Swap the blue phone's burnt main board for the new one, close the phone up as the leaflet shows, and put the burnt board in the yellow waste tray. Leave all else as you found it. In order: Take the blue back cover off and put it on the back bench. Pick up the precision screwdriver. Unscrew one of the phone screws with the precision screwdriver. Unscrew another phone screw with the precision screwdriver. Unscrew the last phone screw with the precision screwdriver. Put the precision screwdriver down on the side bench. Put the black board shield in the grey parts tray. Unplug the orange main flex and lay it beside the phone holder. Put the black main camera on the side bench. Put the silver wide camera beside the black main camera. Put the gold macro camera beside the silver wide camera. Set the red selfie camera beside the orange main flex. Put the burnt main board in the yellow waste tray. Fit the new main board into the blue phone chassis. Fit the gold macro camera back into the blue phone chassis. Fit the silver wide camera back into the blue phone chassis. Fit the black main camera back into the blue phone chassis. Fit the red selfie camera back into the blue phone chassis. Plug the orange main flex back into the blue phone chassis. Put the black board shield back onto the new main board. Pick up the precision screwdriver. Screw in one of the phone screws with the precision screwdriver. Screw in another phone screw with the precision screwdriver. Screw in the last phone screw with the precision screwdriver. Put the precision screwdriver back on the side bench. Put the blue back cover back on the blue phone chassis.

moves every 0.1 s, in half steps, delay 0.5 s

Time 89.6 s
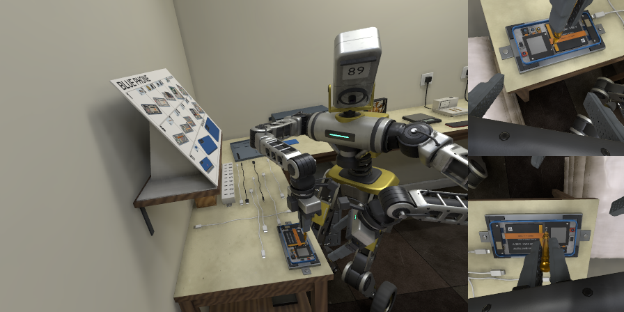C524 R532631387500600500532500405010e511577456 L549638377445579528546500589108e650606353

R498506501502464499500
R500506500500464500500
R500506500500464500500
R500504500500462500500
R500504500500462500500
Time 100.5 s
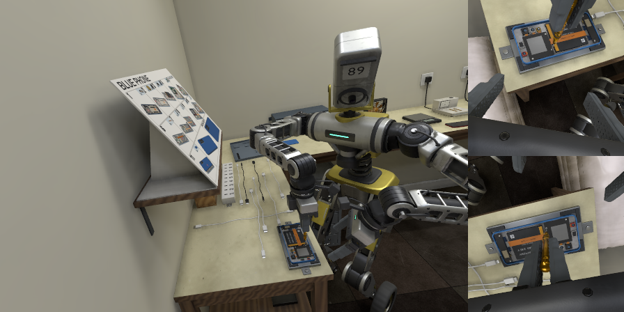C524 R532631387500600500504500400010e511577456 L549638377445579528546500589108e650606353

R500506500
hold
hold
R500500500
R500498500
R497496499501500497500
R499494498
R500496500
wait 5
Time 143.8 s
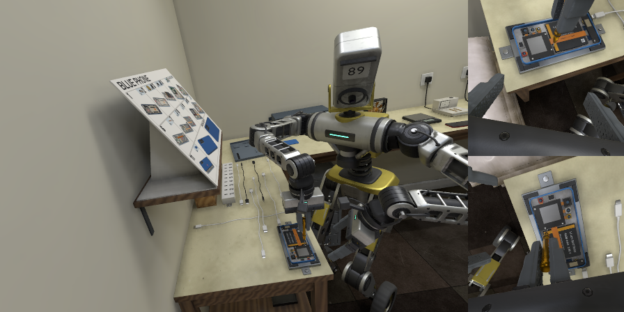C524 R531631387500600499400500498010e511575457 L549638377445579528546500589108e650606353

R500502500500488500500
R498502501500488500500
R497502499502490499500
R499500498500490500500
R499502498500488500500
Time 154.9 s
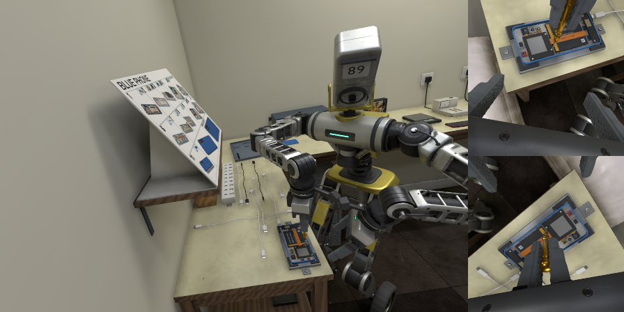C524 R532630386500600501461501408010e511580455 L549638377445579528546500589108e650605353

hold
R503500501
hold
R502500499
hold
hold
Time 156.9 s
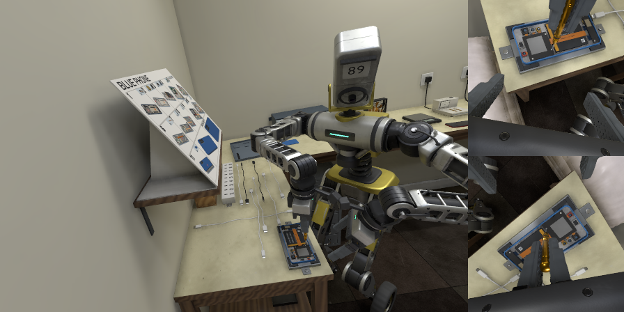C524 R532631386500600501461501408010e511580455 L549638377445579528546500589108e650605353

hold
R502502499
hold
hold
hold
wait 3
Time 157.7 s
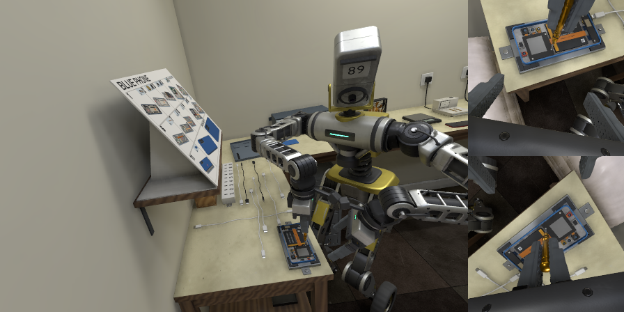C524 R532631386500600501461501408010e512580455 L549638377445579528546500589108e650605353

hold
R499500503
hold
hold
hold
hold
R501500497
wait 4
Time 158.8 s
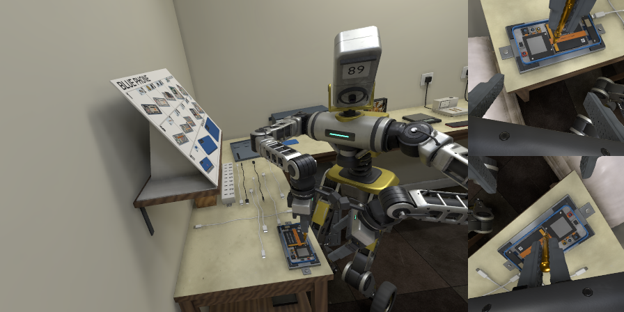C524 R532631386500600501461501408010e511580455 L549638377445579528546500589108e650605353

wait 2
R500500500500510500500
R500500500500520500500
R500500500500522500500
R500500500500518500500
R500500500500510500500
hold
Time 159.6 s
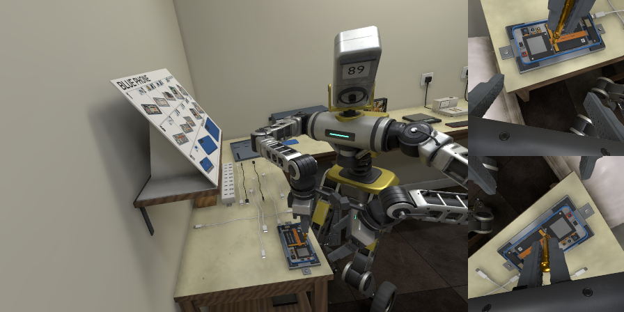C524 R532631386500600501458501409010e512580455 L549638377445579528546500589108e650605353

hold
hold
hold
R500502500
R500504500
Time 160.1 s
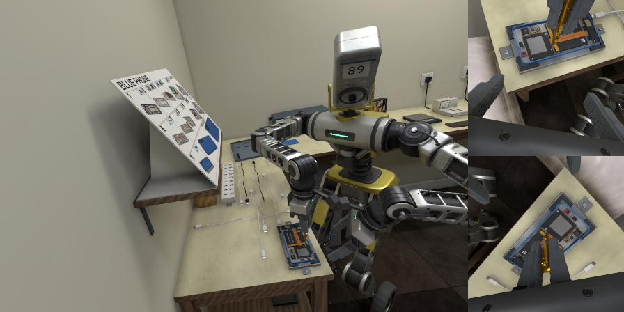C524 R532631386500600501447501415010e512580455 L549638377445579528546500589108e650605353

hold
R500506500
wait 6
R500508500
R500510500
R500512500
hold
R500512500500490500500
R500512500500478500500
R501512502500472500500
R501512502500472500500
R500512500502472499500
R498512501502472499500
R499512503500472500500
R499512503500474500500
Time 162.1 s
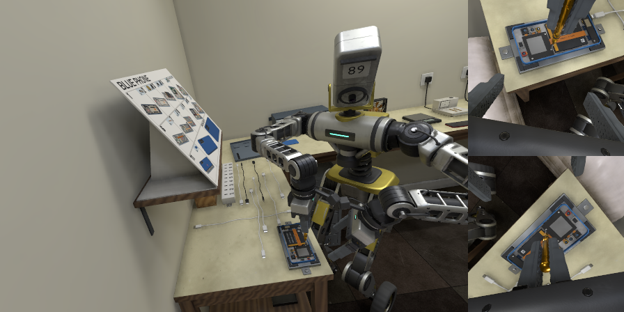C524 R532631386500600500456500410010e511580455 L549638377445579528546500589108e650605353

R500512500503474501500
R500512500503472501500
R498512501500472500500
R498512501500472500500
R498512501500472500500
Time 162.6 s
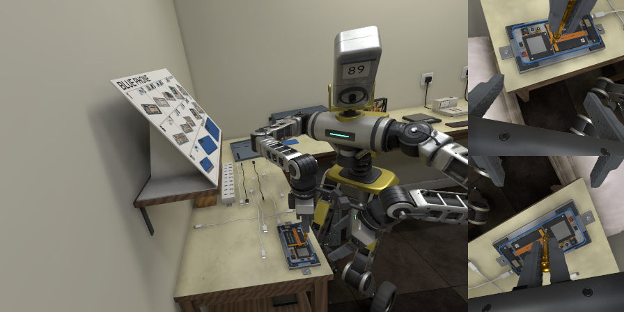C524 R532631386500600500481500402010e511580455 L549638377445579528546500589108e650605353

R498512501500472500500
R498512501502472499500
R498512501502472499500
R499512503500474500500
R498512501500474500500
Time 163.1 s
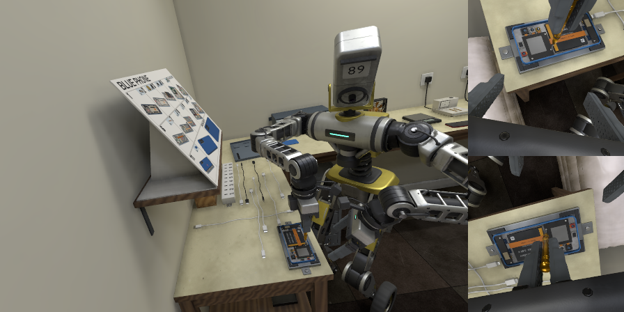C524 R532631386500600500507500400010e511580455 L549638377445579528546500589108e650605353

R500512500503472501500
R500512500503474501500
R501512502500484500500
hold
hold
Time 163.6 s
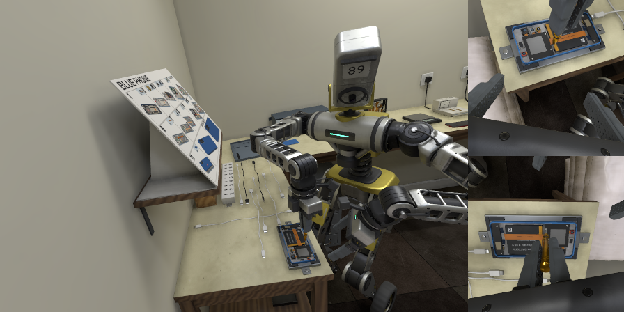C524 R532631387500600500532500405010e511580456 L549638377445579528546500589108e650605353

hold
hold
R500512500502500499509
R497510499
hold
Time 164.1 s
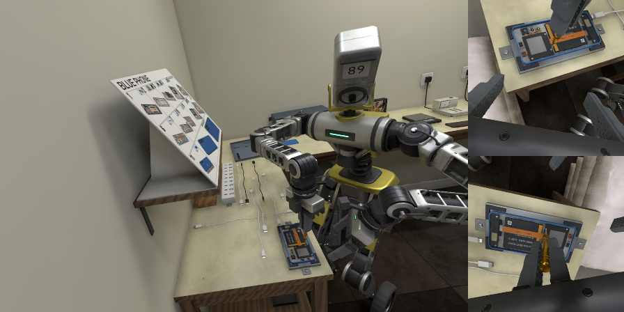C524 R532631387500600500546500411010e511580456 L549638377445579528546500589108e650605353

R498510501500498500509
R498512501
R497512499
R497514499
R500514500
R500516500
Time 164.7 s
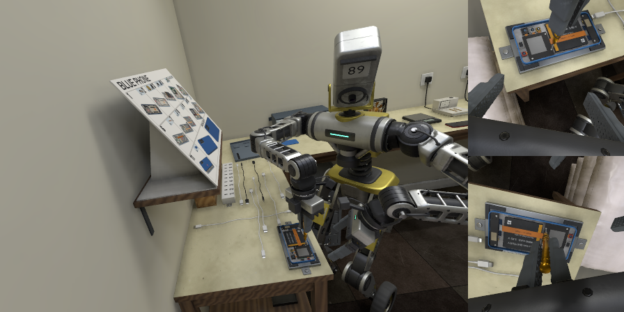C524 R532631387500600500547500411012e511581456 L549638377445579528546500589108e650605353

R500518500
R498516501
R500514500
R500512500
R500498500
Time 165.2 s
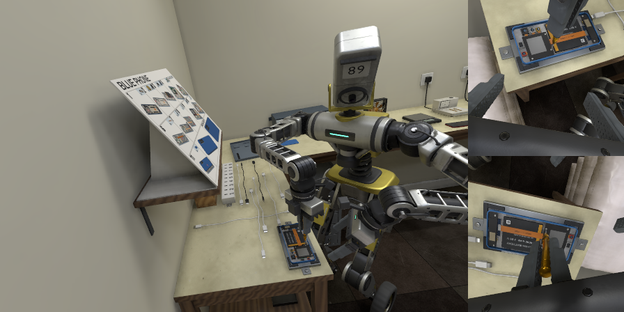C524 R531633387500600500547500412011e511582456 L549638377445579528546500589108e650605353

hold
hold
hold
hold
hold
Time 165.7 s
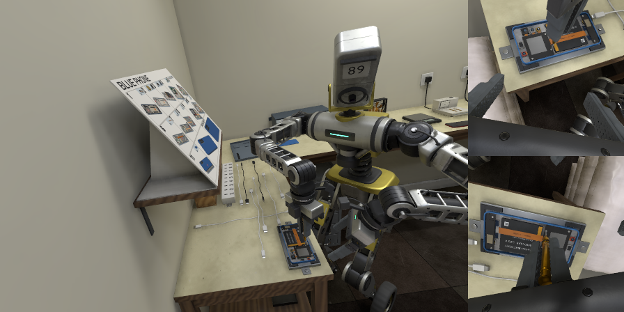C524 R531635387500600500547500412011e511582456 L549638377445579528546500589108e650605353

R500502500
R500504500
R500506500
hold
R500502500
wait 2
R500504500
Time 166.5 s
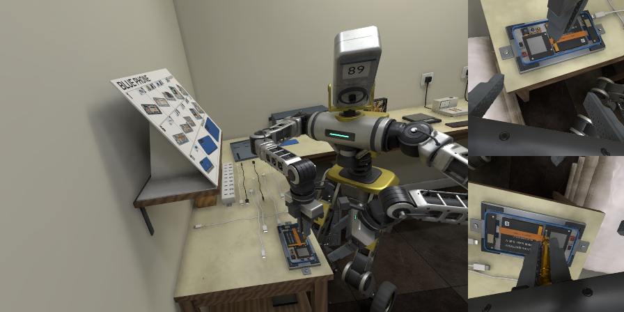C524 R531635387500600500547500412011e511583456 L549638377445579528546500589108e650605353

R500508500
R500512500
R500512500
R502514499
R502514499
R500514500
R500514500
R500514500
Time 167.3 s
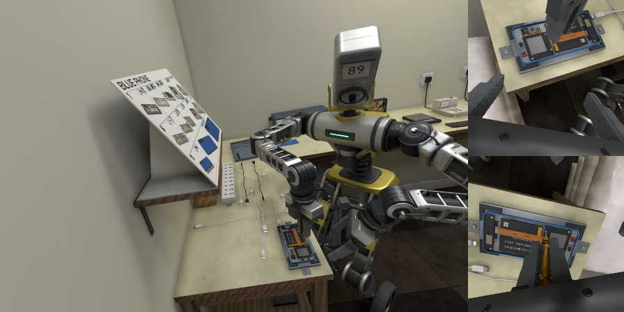C524 R531636386500600500547500412011e511583456 L549638377445579528546500589108e650605353

R500514500
R498514501500500500509
R498512501
R500508500500500500497
hold
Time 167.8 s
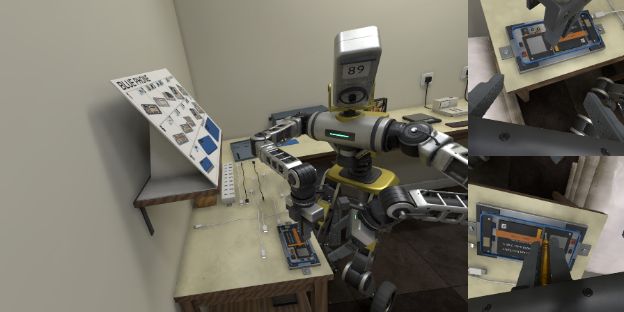C524 R532638386500600500547500412012e511584455 L549638377445579528546500589108e650605353

R500500500
hold
hold
hold
hold
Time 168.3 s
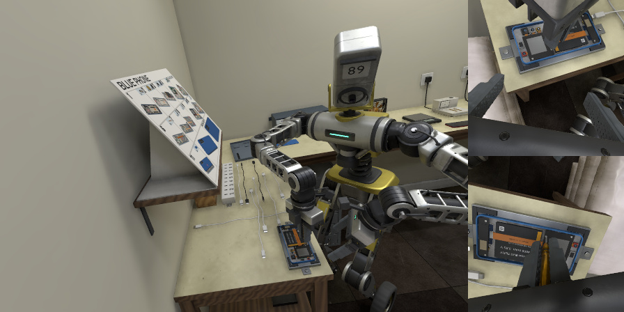C524 R531641386500600500547500412010e510586456 L549638377445579528546500589108e650605353

R500498500500500500495
R500496500500500500495
R500496500500500500495
hold
hold
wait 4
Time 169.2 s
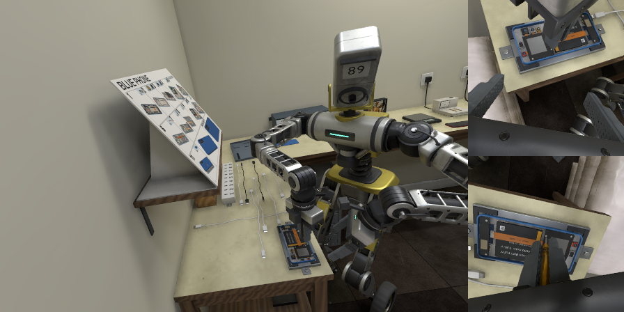C524 R531640386500600500547500412009e510585456 L549638377445579528546500589108e650605353

R500502500 L509500495
R501502502 L517500493
L520500491
L520500491
R500502500 L520500491
L519500492
L511500494
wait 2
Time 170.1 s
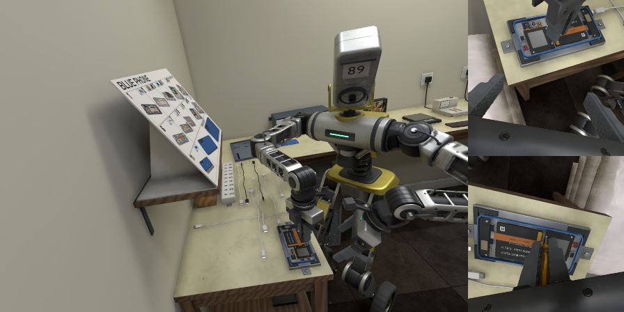C524 R532641387500600500547500412009e510585456 L553638375445579528546500589108e655603354

R502500499
L500500500
hold
hold
hold
R500502500
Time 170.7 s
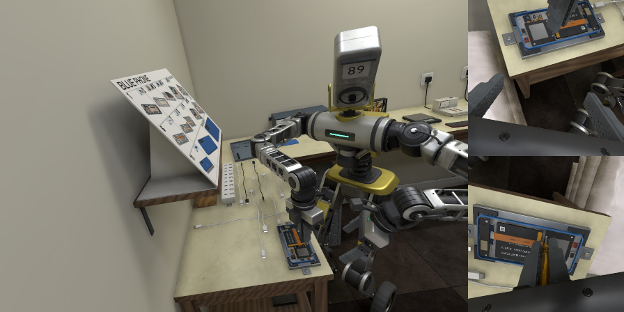C524 R532641387500600500547500412009e510585456 L556638374445579528546500589108e658602355

hold
R500504500
R502506499
R502508499
R500510500500498500500
R500510500500486500500
R500510500500474500500
R500508500500470500500
R500508500501468497500
R501508502501468497500
R501508502500470500500
R501508502500468500500
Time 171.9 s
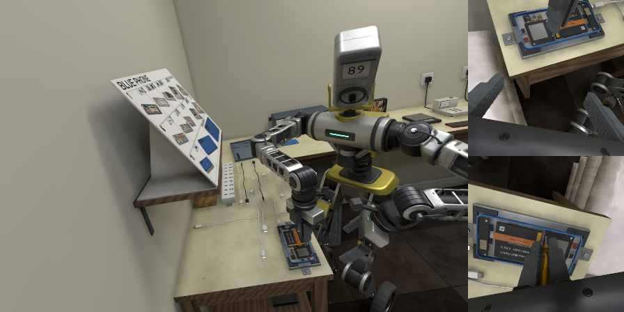C524 R532641387499600500553500415009e511585456 L556638374445579528546500589108e658602355

R501508502502468499500
R501510502502468499500
R500510500502468499500
R500510500502468499500
R500510500500468500500
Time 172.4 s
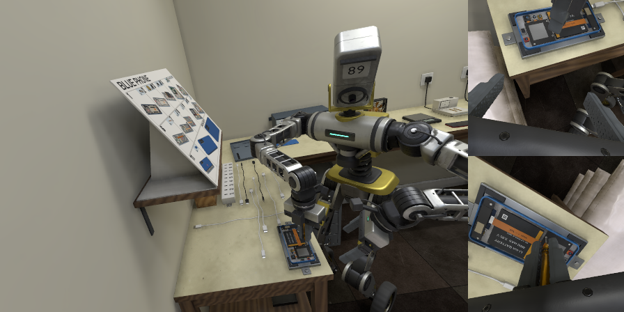C524 R532641387499600499578500437009e510585456 L556638374445579528546500589108e658602355

R500510500500468500500
R500510500500468500500
R500510500502470499500
R500510500502470499500
R500510500500468500500
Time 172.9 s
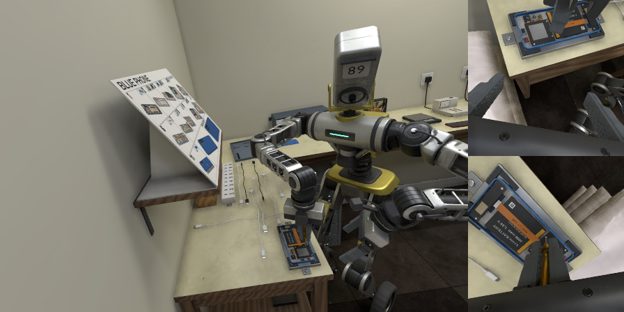C524 R532641387499600500593500463009e510586456 L556638374445579528546500589108e658602355

R500510500500470500500
R500510500500482500500
hold
hold
hold
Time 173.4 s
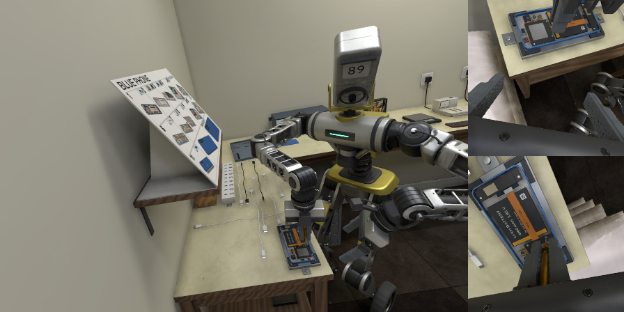C524 R532641387499600500599500488009e510586456 L556638374445579528546500589108e658602355

R500510500501500497500
hold
hold
R500508500500500500507
hold
R499508498
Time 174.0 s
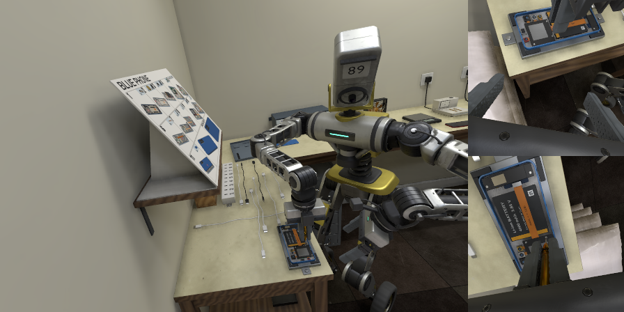C524 R532641387499600499600501499009e510586456 L556638374445579528546500589108e658602355

R499506498502500499507
hold
R500506500500500500500
hold
hold
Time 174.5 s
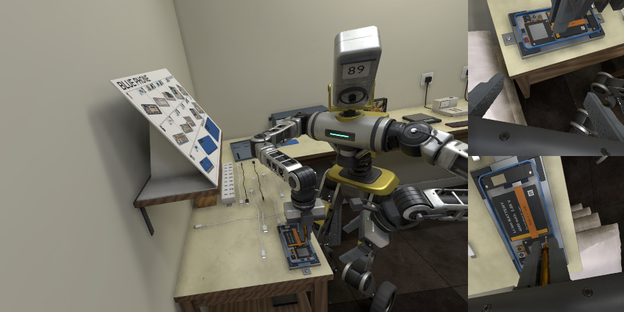C524 R532641387500600499600500500010e510586456 L556638374445579528546500589108e658602355

hold
R500506500500500500490
R500504500
R500500500
R500498500500508500500
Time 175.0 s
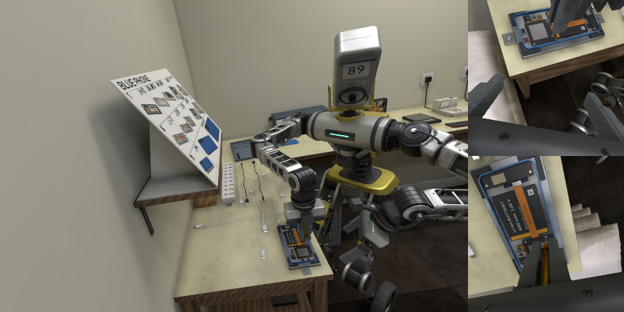C524 R532641387500600500600500500010e510586456 L556638374445579528546500589108e658602355

R500496500500544500500
R500498500500584500500
R500500500500600500500
R500500500500602500500
R500500500500604500500
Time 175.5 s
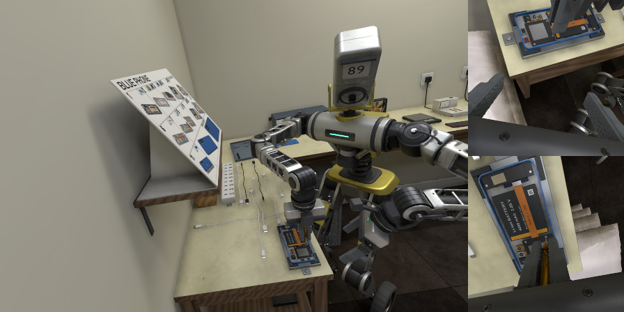C524 R532641387500600500600500497009e510585456 L556638374445579528546500589108e658602355

R500500500500604500500
R500500500500604500500
R500500500500604500500
R500500500500604500500
R500498500500604500500
